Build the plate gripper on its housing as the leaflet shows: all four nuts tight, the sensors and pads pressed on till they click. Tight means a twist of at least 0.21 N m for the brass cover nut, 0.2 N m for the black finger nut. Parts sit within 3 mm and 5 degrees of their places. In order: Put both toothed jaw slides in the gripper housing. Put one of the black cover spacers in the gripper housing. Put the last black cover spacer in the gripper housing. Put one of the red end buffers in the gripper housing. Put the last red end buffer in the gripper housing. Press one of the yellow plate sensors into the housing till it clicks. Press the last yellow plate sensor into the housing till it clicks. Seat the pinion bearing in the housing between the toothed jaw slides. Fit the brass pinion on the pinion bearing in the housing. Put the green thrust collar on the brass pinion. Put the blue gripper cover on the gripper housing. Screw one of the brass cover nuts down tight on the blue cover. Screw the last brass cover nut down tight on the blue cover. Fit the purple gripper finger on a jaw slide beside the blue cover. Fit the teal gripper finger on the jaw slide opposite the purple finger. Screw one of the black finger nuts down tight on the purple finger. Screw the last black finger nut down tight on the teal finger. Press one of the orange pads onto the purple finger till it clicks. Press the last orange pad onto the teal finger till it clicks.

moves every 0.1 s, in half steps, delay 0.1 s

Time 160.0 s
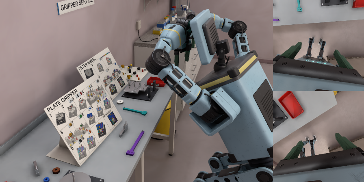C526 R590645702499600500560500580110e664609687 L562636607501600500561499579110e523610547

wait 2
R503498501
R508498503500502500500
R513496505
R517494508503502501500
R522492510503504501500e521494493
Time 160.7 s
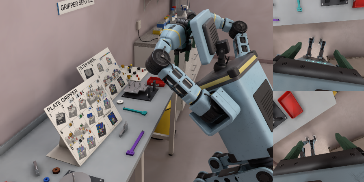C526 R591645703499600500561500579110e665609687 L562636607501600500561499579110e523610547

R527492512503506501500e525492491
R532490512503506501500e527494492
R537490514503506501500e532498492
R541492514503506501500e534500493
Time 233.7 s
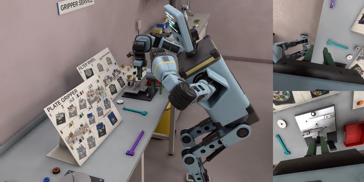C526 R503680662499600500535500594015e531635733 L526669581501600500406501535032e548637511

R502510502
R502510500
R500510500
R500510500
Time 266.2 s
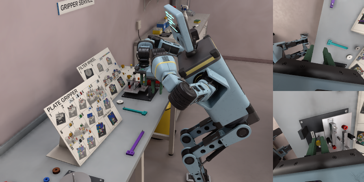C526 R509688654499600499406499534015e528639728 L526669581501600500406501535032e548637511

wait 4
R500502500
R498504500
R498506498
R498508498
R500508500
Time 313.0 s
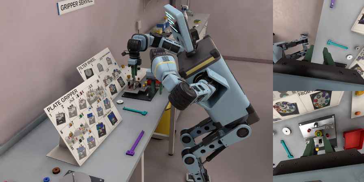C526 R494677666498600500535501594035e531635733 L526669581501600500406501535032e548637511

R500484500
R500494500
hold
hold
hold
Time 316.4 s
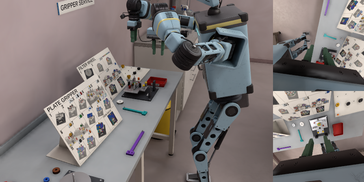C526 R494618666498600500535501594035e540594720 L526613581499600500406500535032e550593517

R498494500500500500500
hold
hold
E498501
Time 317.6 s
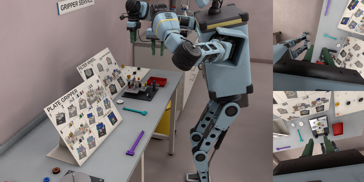C526 R494619666499600500535500594035e540595720 L526614581501600500406501535032e550593517

hold
hold
L500500500
hold
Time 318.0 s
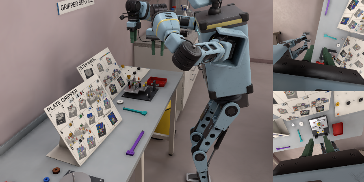C526 R494619666499600500535501594035e540595720 L526614581501600500406501535032e550593517

hold
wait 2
B501501503
B503505512
B507511526
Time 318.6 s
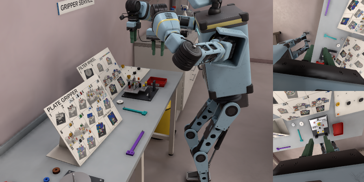C526 R493619665499600500534501594035e539595719 L526614580500600500406501534032e550593516

R499500496 B511516540
B514521551
B516525560
B517528567
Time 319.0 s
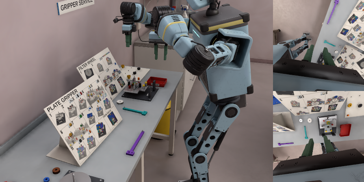C526 R485619641499600500522501598035e526595704 L528614561501600500402501521032e560593503

B518529571
B518530572
B518530572
B517528569
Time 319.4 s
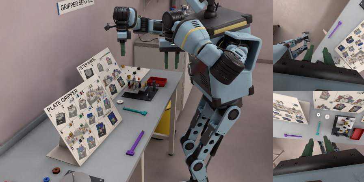C526 R479619598499600500500500600035e506595670 L539614530500600500400500500032e581593481

B516525562
B514522554
B511518544
B508513531
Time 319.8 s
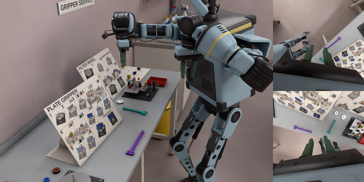C526 R482619563499600500482500598035e494595636 L552614507500600500402500481032e605593466

B505507517
B502502508
B504501510
B510504522
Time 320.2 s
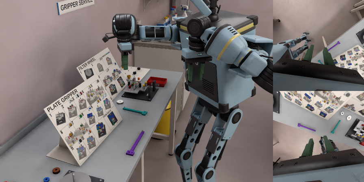C526 R483619554499600499477500597035e491595624 L557614501500600500403500476032e613593462

B517507537
B522510549
B526512558
B529513566
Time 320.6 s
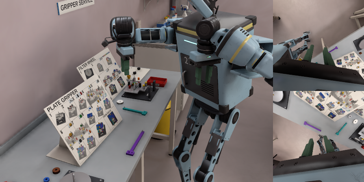C526 R485619533499600499465501594035e485595607 L564614490501600500406501465032e623593458

B531514571
B532515573
B532515573
B531514570
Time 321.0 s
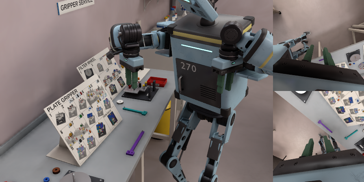C526 R494619496500600499445501584035e478595570 L581614472500600500416500445032e645593454

B528513565
B524512557
B520509547
B515506535
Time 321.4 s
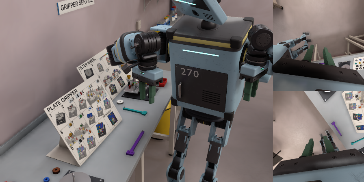C526 R509619466500600499430500572035e479595534 L599614459500600500428500430032e666593454

B510504522
hold
hold
hold
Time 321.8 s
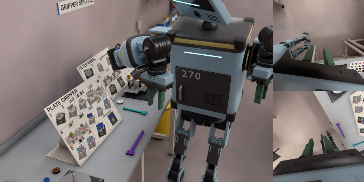C526 R514619458500600499427500568035e481595521 L604614456500600501432501426032e673593455

hold
hold
hold
R484502510e482494513
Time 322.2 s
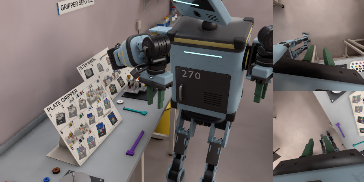C526 R514619459500600499427501568035e481595522 L604614456500600500432501427032e673593455

R466504523500498500500e465486529
R445506537500496500500e447478547
R431508546501494498500e437468562
R422514552504492497500e436468573
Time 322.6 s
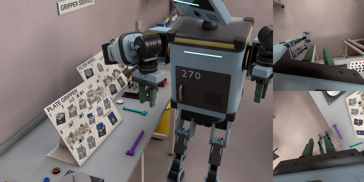C526 R505620465500600499425500566035e474592528 L604614456500600500432500427032e673593455

R415512555503490499500e441466580
R413512559503490499500e445488575
R413514559504492497500e450510571
R412516558504492497500e455516569
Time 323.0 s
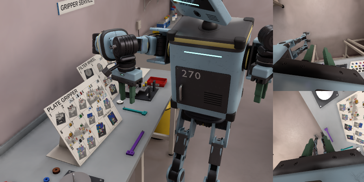C526 R486623477501600501421500561035e461587545 L604614456500600501432501427032e673593455

R413512556503490499500e462514568
R413514559503488499500e468514567
R413512559503488499500
R412514558503490499500
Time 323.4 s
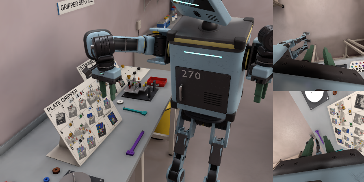C526 R467626490502600503416501554035e452590560 L604613456500600500432500427032e673593455

R413514556504490497500
R413514556505488498500
R413514559504488500500
R415512560503490499500e490504554
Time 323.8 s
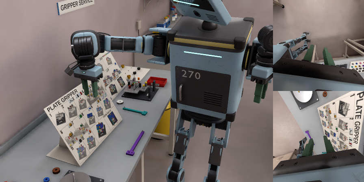C526 R447629503504600506412500547035e447594573 L604614456500600500432501427032e673593455

R416510562503490499500
R420508569503490499500
R424506573503490499500
R429504576502490501500
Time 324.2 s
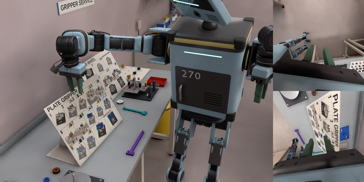C526 R429632518504600508408501540035e446596584 L604614456500600500432500427032e673593455

R430504579504492502500
R431502581504492500500
R433502582503492499500
R435502583e503498542
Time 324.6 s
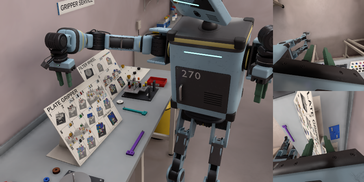C526 R414632536504599510406500533035e445597595 L604614456500600500432500427032e673593455

R436504584502498501500
R443510585502498501500
R450522589
R460530590
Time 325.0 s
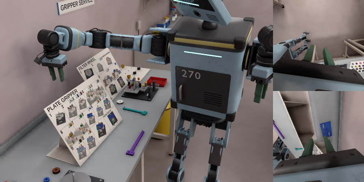C526 R401634555504599511405500531035e446598604 L604614456500600500432501427032e673593455

R471540591
R485550589
R494560585
R498572573
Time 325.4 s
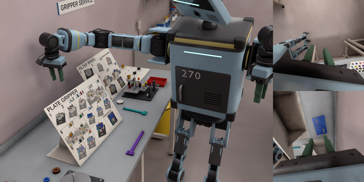C526 R395644575504599511405500532035e449601617 L604614456500600500432500427032e673593455

R499582558
R499592533
R500598513
R501588503
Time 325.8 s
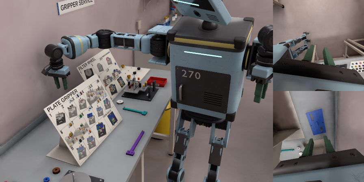C526 R395664585504599511405500531035e453604627 L604614456500600500432500427032e673593455

R500570500
R500548500
R500528500
R500512500
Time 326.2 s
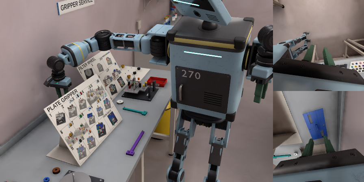C526 R395677585504599511405500532035e453605625 L604614456500600500432500427032e673593455

hold
hold
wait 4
R503512499500498500500
R504526497
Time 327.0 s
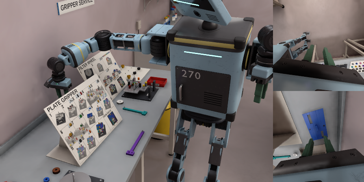C526 R395678585504599511405500532035e452605625 L604614456500600500432501427032e673593455

R505540496501498498500
R505548496501496498500
R504554497
R503554499
